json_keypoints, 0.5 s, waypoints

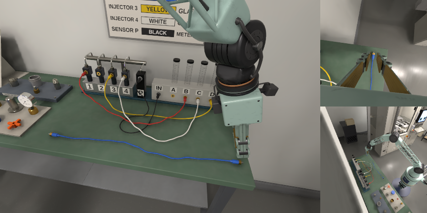R 539 -891 90, 6 -35 -93, -100 -1 -5, 26. Base. Camera 160 -681 508, 78 11 -61, 16 -99 3
{"arm": {"points": [532.3, -849.0, 202.2, 562.0, -891.0, 91.4, 515.9, -891.5, 88.9]}, "base": [0.0, 0.0, 0.000]}

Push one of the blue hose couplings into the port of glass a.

{"arm": {"points": [535.9, -848.6, 143.1, 565.2, -890.8, 32.2, 519.1, -891.0, 29.7]}}
